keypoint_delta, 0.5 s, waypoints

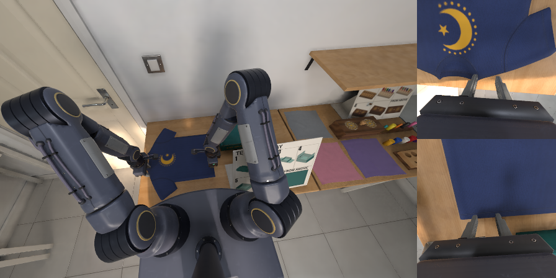R 17 765 320, 0 100 0, -14 0 99, 40. L -337 766 269, 0 100 0, 14 0 -99, 40. Base. Head -8 58. Camera 808, 0 85 53, 100 0 0

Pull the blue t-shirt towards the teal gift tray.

R503529492 L505527497498500500498500500 B500500500 E499500
